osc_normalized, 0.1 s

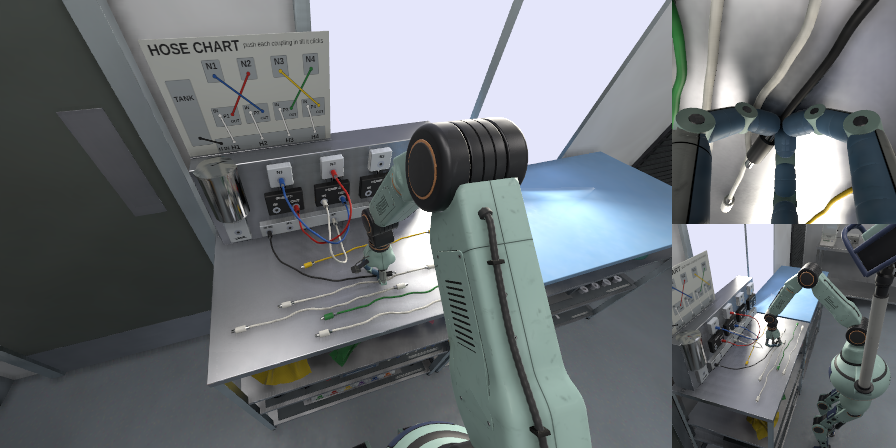R 464 -65 1, -2 -11 -99, 99 -14 -1, 1, tips 0 -13 132, 7 4 133, -4 4 133. Base. Head -15 45. Camera 50 189 696, 68 -18 -71, -26 -97 0

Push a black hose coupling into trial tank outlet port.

[0.000, 0.000, 0.025, 0.000, 0.000, 0.000, 1.00, 0.000, 0.000, 0.000, 0.000, 0.000, 0.000, 0.000, 0.000, 0.000, 0.000, 0.000, 0.000, 0.000, 0.000]
